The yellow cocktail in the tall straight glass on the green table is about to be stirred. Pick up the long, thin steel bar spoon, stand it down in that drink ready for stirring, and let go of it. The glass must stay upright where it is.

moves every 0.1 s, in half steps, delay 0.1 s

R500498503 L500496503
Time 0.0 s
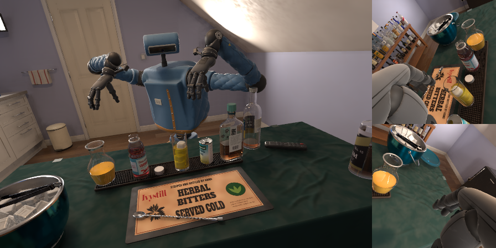C521 R394550465500600500443500418096t517487622i529606624m506607625r482607621e355510544 L506540435500600500557500582096t517513622i529394623m506393625r482393621e575543474

Lm500502500
Lm500519499r501511502
Lm500544486r504542495
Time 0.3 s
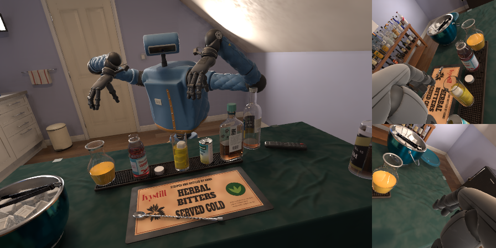C521 R394551465500600500443500418096t517487622i529606624m506607625r482607621e355510544 L506540435500600500557500582096t517513622i529394623m506395625r482393621e575543474

Li500501500m500555464r505563468
Lm500542457r504552450
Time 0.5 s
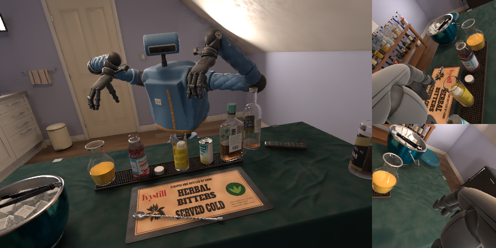C521 R394551465500600500443500418096t517487622i529606624m506607625r482607621e355510544 L506540435500600500557500582086t517513622i529394624m506427617r485422620e575543474

Lm500519469r501524456
hold
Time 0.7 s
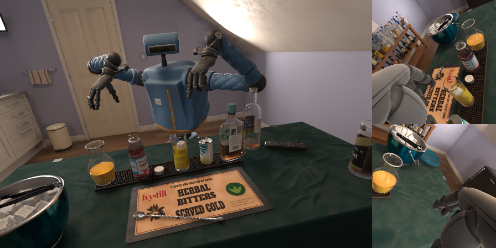C521 R394551465500600500443500418096t517487622i529606624m506607625r482607621e355510544 L506540435500600500557500582071t517513622i529395624m506454586r487459583e575543474

Lm500501494r500501493
Li500501501m500500495r500499495
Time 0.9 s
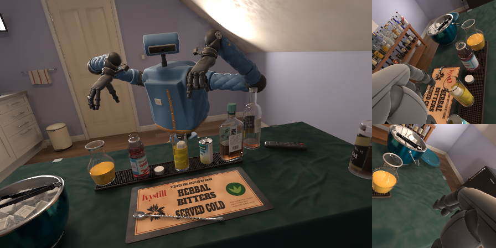C521 R394551465500600500443500418096t517487622i529606624m506607625r482607621e355510544 L506540435500600500557500582071t517513622i529395624m506456579r487461571e575543474

L493498490t500494502i499511502
L481500468503498500500t500489502i498517500
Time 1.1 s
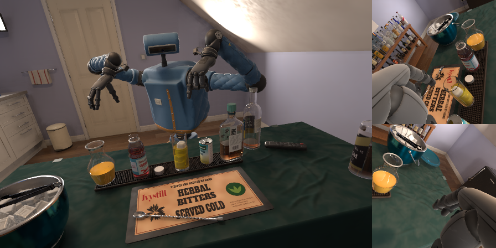C521 R395551465500600500443500418096t517487622i529606624m506607625r482607621e355510544 L506540434500600500557500582070t517513622i529396624m506456576r487460568e575543474

L469502441506496497500t500488501
L459502418509496497500t500489499i499510492
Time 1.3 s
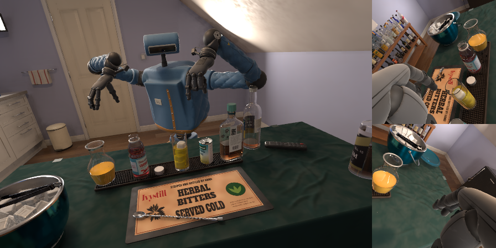C521 R395551465500600500443500418096t517487622i529606624m506607625r482607621e355510544 L503541429500600502556498583056t517505624i528409625m506456575r487460567e575539474

L456506407509494497500t500491494i499510486
R498496504 L461512403507494499500t500488487i499510486
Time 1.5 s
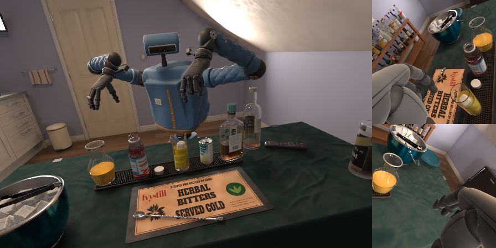C521 R395551465500600500443500418096t517487622i529606624m506607625r482607621e355510544 L499541419502600507555494583046t517498623i527416620m506456575r487459567e573527474

L466518403507494502500t500488486i499510492
L471524401506492503500t500489489i499510497
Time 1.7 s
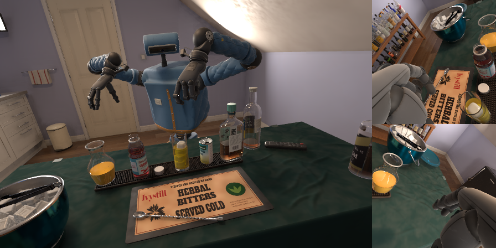C521 R394550465500600500443500418096t517487622i529606624m506607625r482607621e355510544 L494543408502599510553490584034t517490615i527423610m506456575r487459567e567515472

R500498503 L479530402504492504500t500490495i499511500
L486536403503490506500t500490498i499505499
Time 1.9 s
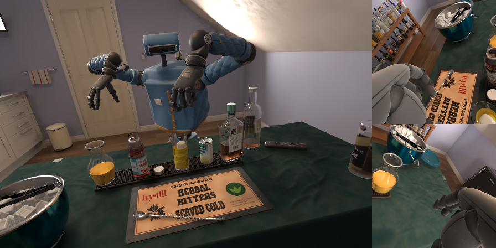C521 R394550465500600500443500418096t517487622i529606624m506607625r482607621e355510544 L492547397501599513550488586024t517483608i526429609m506456575r487459567e560508468

L496546408501488507500t500489500i499505500
L504554414500488508500t501496499i500505498m500500499r500500499
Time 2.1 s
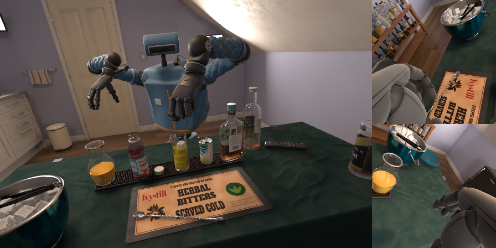C521 R394551465500600500443500418096t517487622i529606624m506607625r482607621e355510544 L490551386499599515547487587016t517477608i526433609m506456575r487459567e552507463

L518562420498486510500t500503500i500502500m500500501r500501500
L526568429498484510500t500501500
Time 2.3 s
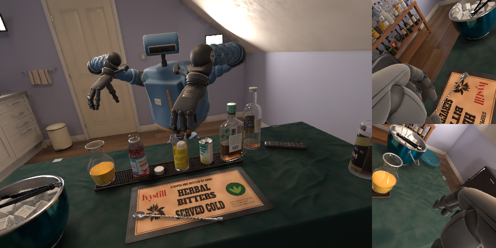C521 R394551465500600500443500418096t517487622i529606624m506607625r482607621e355510544 L491558376495599515544488589010t518474607i525437608m506456574r487460566e546509459

L535574437497482511500t500498500i500499501m500500501r500500501
L541578445495480510500t500496500
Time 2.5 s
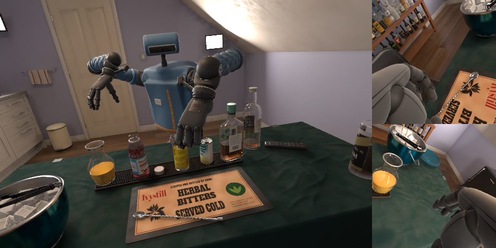C521 R394551465500600500443500418096t517487622i529606624m506607625r482607621e355510544 L494566368490598515538490592013t517475608i526436609m506456575r487460567e542514455

L547582453493476507500t500496498i500505498m500500499r500499499
L548584460493474504500t501490496i499511495m500500497r500500497
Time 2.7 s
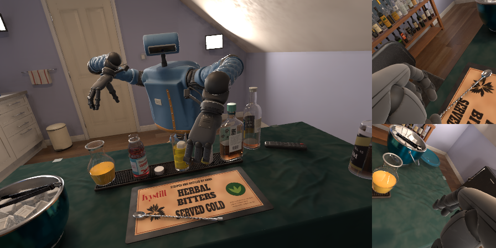C521 R394551465500600500443500418096t517487622i529606624m506607625r482607621e355510544 L499575362486598512531493595010t518473608i526436609m506456575r487460567e541519452

L545580466493470498500t500498499i500502499m500500499r500500499
L538576470492466494500t499502501i500495502m500500501r500500501
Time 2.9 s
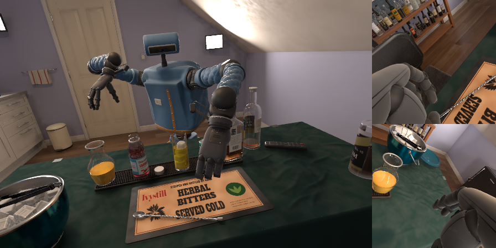C521 R394550465500600500443500418096t517487622i529606624m506607625r482607621e355510544 L504585357484598509521495598001t518468605i525443606m506456574r487460565e541524451

L526564475492466488500
L515550481492468483500m500500501r500500501
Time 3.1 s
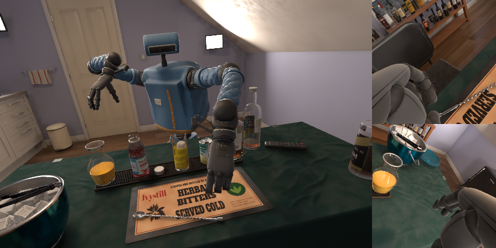C521 R394550465500600500443500418096t517487622i529606624m506607625r482607621e355510544 L508593354486599504508497600006t517470606i525438608m506456575r487460566e539526450

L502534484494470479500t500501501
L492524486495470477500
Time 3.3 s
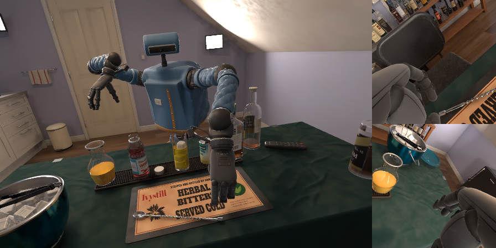C521 R394550465500600500443500418096t517487622i529606624m506607625r482607621e355510544 L510599351493600501496499600009t517471607i526436609m506456575r487460567e534527448

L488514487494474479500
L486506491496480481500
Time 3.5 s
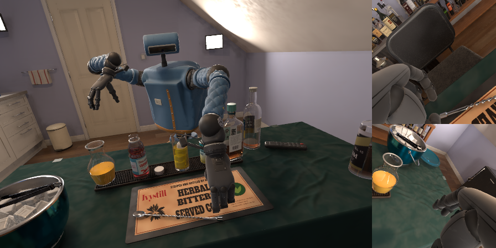C521 R394551465500600500443500418096t517487622i529606624m506607625r482607621e355510544 L509601349501600499485501599009t517472607i526436609m506456575r487460567e526527446

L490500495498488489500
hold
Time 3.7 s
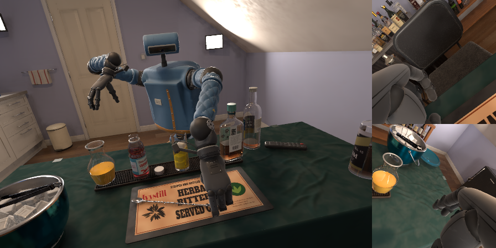C521 R394551465500600500443500418096t517487622i529606624m506607625r482607621e355510544 L508602347507600498479504598009t517472608i526436609m506456575r487460567e519528445

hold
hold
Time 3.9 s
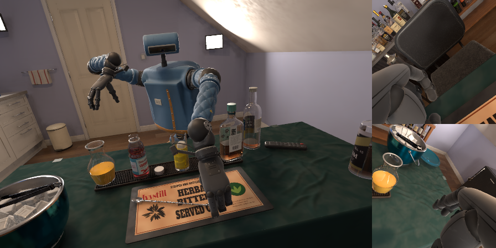C521 R394551465500600500443500418096t517487622i529606624m506607625r482607621e355510544 L508603347508600498478504597009t517472608i526436609m506456575r487460567e518529445

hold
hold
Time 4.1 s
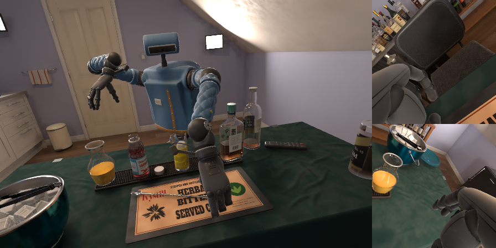C521 R394550465500600500443500418096t517487622i529606624m506607625r482607621e355510544 L508602347508600498478504597009t517472608i526436609m506456575r487460567e518529445

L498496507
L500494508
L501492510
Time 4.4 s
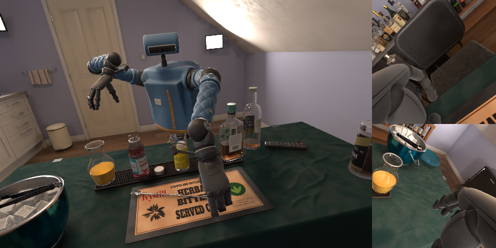C521 R394551465500600500443500418096t517487622i529606624m506607625r482607621e355510544 L507603347508600498478504597009t517472608i526436609m506456575r487460567e518529445

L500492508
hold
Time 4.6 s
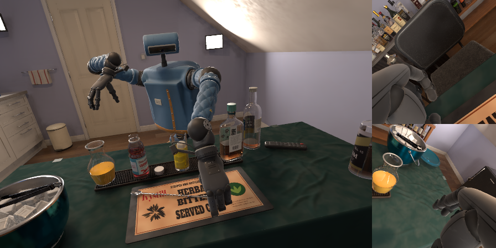C521 R394551465500600500443500418096t517487622i529606624m506607625r482607621e355510544 L507602348508600498478504597009t517472608i526436609m506456575r487460567e518528445

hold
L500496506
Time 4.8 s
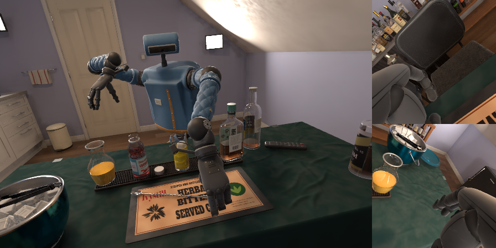C521 R394551465500600500443500418096t517487622i529606624m506607625r482607621e355510544 L507602348508600498478504597009t517472608i526436609m506456575r487460567e518528445

L498496513
L491498528501502501500
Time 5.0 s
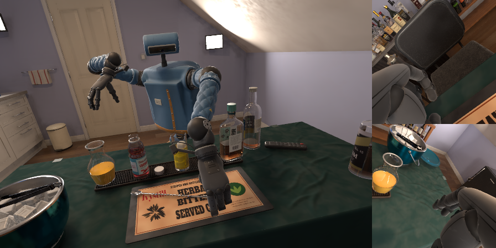C521 R394551465500600500443500418096t517487622i529606624m506607625r482607621e355510544 L507602348508600498478504597009t517472608i526436609m506456575r487460567e518528445

L483502546503504503500
L480506560503504503500e519460512
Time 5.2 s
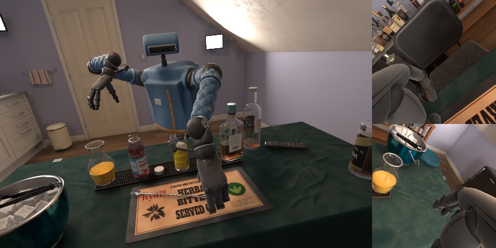C521 R394551465500600500443500418096t517487622i529606624m506607625r482607621e355510544 L506602351508600498479503598009t517472608i526436609m506456575r487460567e519525446

L477512569504504504500e532472511
L477518569504504504500e535488508
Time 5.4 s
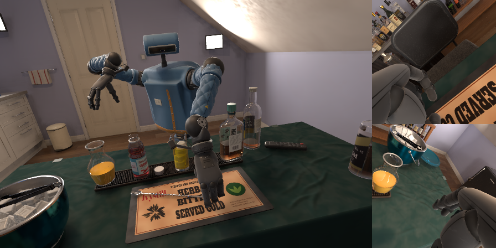C521 R394551465500600500443500418096t517487622i529606624m506607625r482607621e355510544 L503604358506600499481502598009t517472608i526436609m506456575r487460567e522520447

L480516557503504506500
L485518542
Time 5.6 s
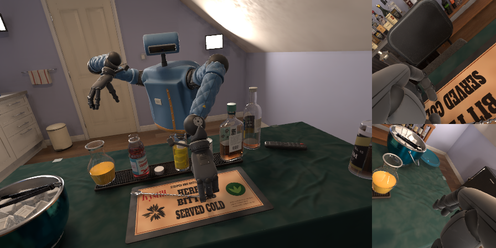C521 R395550465500600500443500418096t517487622i529606623m506607625r482607621e355510544 L501606365504600500482501598009t517472608i526436609m506456575r487460567e526517449

L491510525501502501500
hold
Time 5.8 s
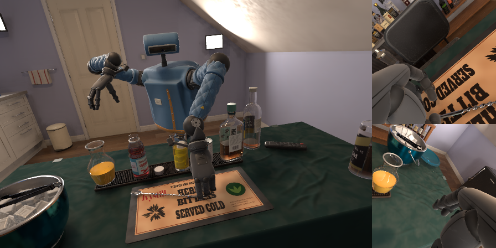C521 R394551465500600500443500418096t517487622i529606624m506607625r482607621e355510544 L499608369504600501483500599009t517472608i526436609m506456575r487460567e528516449

L500496506
hold
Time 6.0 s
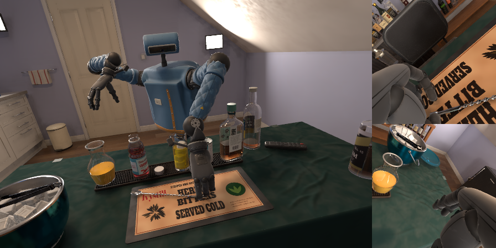C521 R394551465500600500443500418096t517487622i529606624m506607625r482607621e355510544 L499609369503600501484500599009t517472608i526436609m506456575r487460567e528516449

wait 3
L499498501
hold
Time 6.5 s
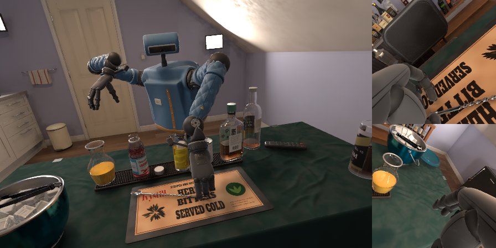C521 R394551465500600500443500418096t517487622i529606624m506607625r482607621e355510544 L499609369503600501484499599009t517472608i526436609m506456575r487460567e528516449

L500496503
hold
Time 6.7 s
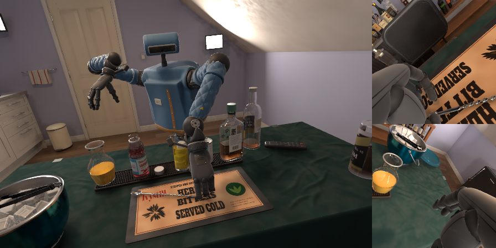C521 R394551465500600500443500418096t517487622i529606623m506607625r482607621e355510544 L499609369503600501484499599009t517472608i526436609m506456575r487460567e528516449

hold
L500506503
L501516504501498501500
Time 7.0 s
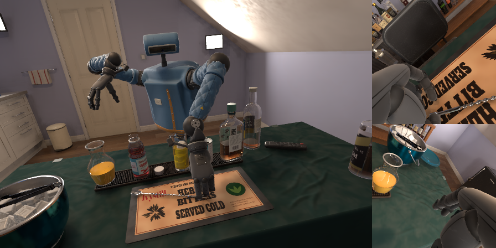C521 R394550465500600500443500418096t517487622i529606624m506607625r482607621e355510544 L499609369503600501484499599009t517472608i526436609m506456575r487460567e528516449

L500520506
L498516504
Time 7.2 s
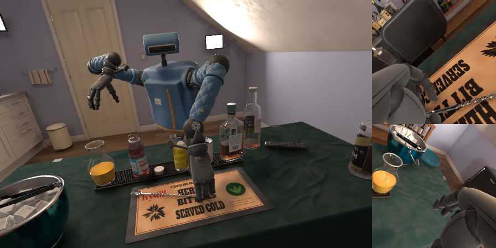C521 R394551465500600500443500418096t517487622i529606624m506607625r482607621e355510544 L499612369503600502483499598009t517472608i526436609m506456575r487460567e527517449

L500510503
hold
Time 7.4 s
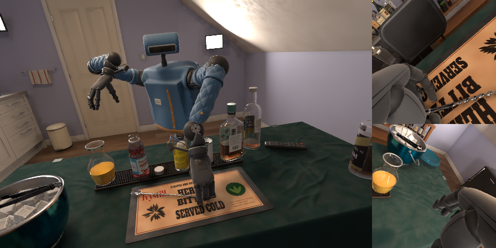C521 R394551465500600500443500418096t517487622i529606624m506607625r482607621e355510544 L499614369503600502483498599009t517472608i526436609m506456575r487460567e526518448

L500498503
Lt500497500i500502500
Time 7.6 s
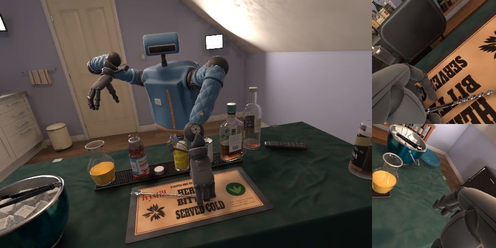C521 R394551465500600500443500418096t517487622i529606624m506607625r482607621e355510544 L499614369503600502483499598009t517472608i526436609m506456575r487460567e526519448

Lt500495500i499505500
hold
Li499505500
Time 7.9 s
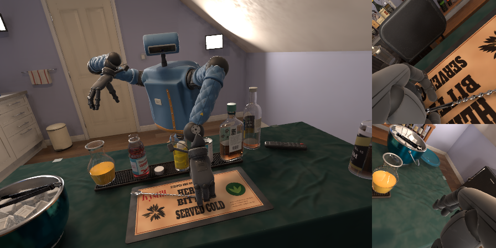C521 R394551465500600500443500418096t517487622i529606624m506607625r482607621e355510544 L499614369503600502483499598006t517469608i525438609m506456575r487460567e526519448

Lt500498500i499505500
Li499505500
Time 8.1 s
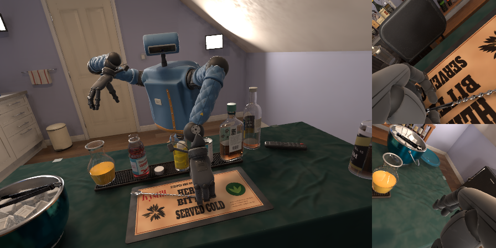C521 R394551465500600500443500418096t517487622i529606624m506607625r482607621e355510544 L499614369503600502483499598002t517467608i525441609m506456575r487460567e526519448

Lt500497500i499505500
Lt500496500i499505500
